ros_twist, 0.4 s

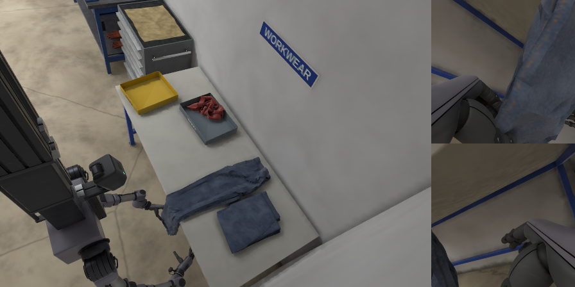R 458 -214 575, 22 88 -42, 97 -14 21, 96, tips 15 -12 123, 26 105 124, 5 106 125, -16 106 121, -40 102 103. L 437 33 549, 10 -93 -35, -99 -8 -8, 16, tips 15 -28 125, 22 -60 126, 5 -57 126, -12 -59 122, -36 -87 110. Base. Camera 183 -548 2415, 39 43 -81, 86 -48 16

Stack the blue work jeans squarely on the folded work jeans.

right_twist: {linear: {x: 0.000, y: 0.000, z: 0.000}, angular: {x: 0.00, y: 0.00, z: 0.00}}
right_gripper: {position: 0.096}
right_thumb: {thumb_x: 0.000, thumb_y: 0.000, thumb_z: 0.000}
right_index: {index_x: 0.000, index_y: 0.000, index_z: 0.000}
right_middle: {middle_x: 0.000, middle_y: 0.000, middle_z: 0.000}
right_ring: {ring_x: 0.000, ring_y: 0.000, ring_z: 0.000}
right_little: {little_x: 0.000, little_y: 0.000, little_z: 0.000}
left_twist: {linear: {x: 0.000, y: 0.000, z: 0.000}, angular: {x: 0.00, y: 0.00, z: 0.00}}
left_gripper: {position: 0.000}
left_thumb: {thumb_x: 0.000, thumb_y: -0.009, thumb_z: -0.002}
left_index: {index_x: -0.002, index_y: 0.016, index_z: 0.000}
left_middle: {middle_x: 0.000, middle_y: 0.012, middle_z: 0.000}
left_ring: {ring_x: 0.001, ring_y: 0.016, ring_z: 0.000}
left_little: {little_x: 0.000, little_y: 0.000, little_z: 0.000}
cmd_vel: {linear: {x: 0.000, y: 0.000}, angular: {z: 0.000}}
